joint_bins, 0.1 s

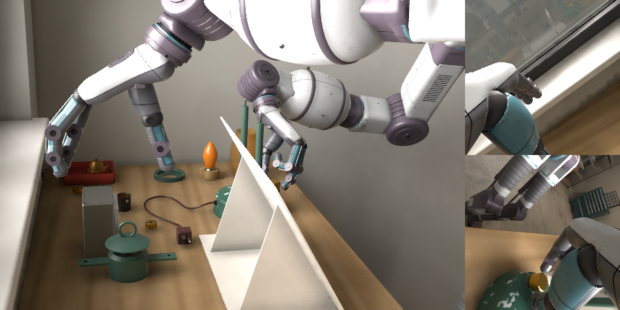R joints 14 39 3 115 89 -104 -119, 447 -288 76, 32 35 -88, -74 67 0, 22, tips 21 29 153, 22 87 155, 9 54 93. L joints 112 56 -99 102 63 -61 55, 783 271 310, 1 0 -100, -100 0 -1, 119, tips 21 14 152, 30 -130 154, 6 -130 154. Torso joints 526. Base. Camera 724 1145 598, -11 -95 -30, -99 11 3

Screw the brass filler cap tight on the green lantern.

128 128 128 128 128 128 128 28 128 131 128 129 126 128 128 128 128 128 128 128 128 128 128 128 255 128 128 128 128 128 128 128 128 128 128 128 128 128
